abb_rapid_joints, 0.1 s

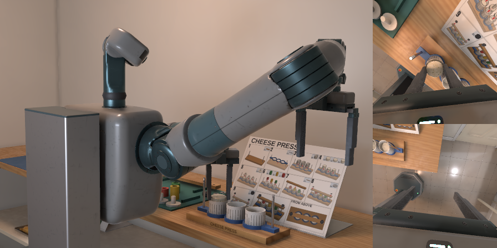R joints 17 118 4 120 -55 94 -152, 352 -482 330, 0 0 -100, 0 -100 0, 128. L joints 78 18 -73 112 -96 106 -37, 509 16 92, 0 0 -100, 79 -62 0, 55. Torso joints 705. Base. Camera -814 -1181 592, 69 71 -14, 72 -70 1
T_ROB_R: MoveAbsJ [17.1,118.5,4.0,120.2,-55.1,94.2,-151.8], vmax, fine, tool0;
T_ROB_R: g_MoveTo 128.0;
T_ROB_L: MoveAbsJ [77.6,18.0,-72.9,111.8,-96.5,106.5,-37.2], vmax, fine, tool0;
T_ROB_L: g_MoveTo 54.9;
Set_torso [705.1];
Set_base [0.0,0.0,0.0];

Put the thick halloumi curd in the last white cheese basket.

T_ROB_R: MoveAbsJ [17.0,118.5,4.1,120.2,-55.1,94.2,-151.8], vmax, fine, tool0;
T_ROB_L: MoveAbsJ [77.5,17.9,-72.9,111.7,-96.5,106.5,-37.3], vmax, fine, tool0;
T_ROB_L: g_MoveTo 68.9;
Set_base [-0.1,-0.1,0.0];
